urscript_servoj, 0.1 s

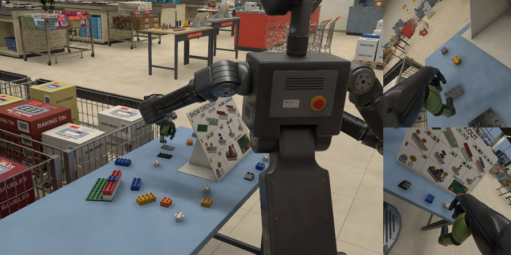R joints 1 40 -31 136 32 -72 6, 311 -118 99, 0 0 -100, 71 71 0, 26, tips 16 18 106, 16 76 108, 6 43 74, -10 40 67, -21 39 60. L joints 45 47 -52 58 91 -47 -45, 568 364 37, 0 0 -100, -81 59 0, 24, tips 16 -20 109, 16 -75 112, 6 -43 73, -10 -40 65, -21 -39 59. Torso joints 468. Base. Camera -1139 473 748, 93 -12 -35, -12 -99 2
servoj([0.0123, 0.7035, -0.5483, 2.3668, 0.5604, -1.2506, 0.1120]) # right
rq_move(185) # right
set_thumb([0.016, 0.018, 0.106]) # right
set_index([0.016, 0.076, 0.108]) # right
set_middle([0.006, 0.043, 0.074]) # right
set_ring([-0.010, 0.040, 0.067]) # right
set_little([-0.021, 0.039, 0.060]) # right
servoj([0.7797, 0.8211, -0.9134, 1.0135, 1.5828, -0.8116, -0.7909]) # left
rq_move(191) # left
set_thumb([0.016, -0.020, 0.109]) # left
set_index([0.016, -0.075, 0.112]) # left
set_middle([0.006, -0.043, 0.073]) # left
set_ring([-0.010, -0.040, 0.065]) # left
set_little([-0.021, -0.039, 0.059]) # left
set_torso([0.468])
set_base([0.000, 0.000, 0.0000])

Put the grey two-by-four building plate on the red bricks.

rq_move(184) # right
set_thumb([0.017, 0.018, 0.106]) # right
set_ring([-0.010, 0.040, 0.066]) # right
set_little([-0.022, 0.039, 0.059]) # right
servoj([0.7621, 0.7822, -0.9023, 0.9487, 1.5970, -0.7930, -0.8496]) # left
rq_move(224) # left
set_thumb([0.017, -0.031, 0.105]) # left
set_index([0.018, -0.062, 0.104]) # left
set_middle([0.006, -0.043, 0.071]) # left
set_ring([-0.010, -0.040, 0.063]) # left
set_little([-0.021, -0.039, 0.057]) # left
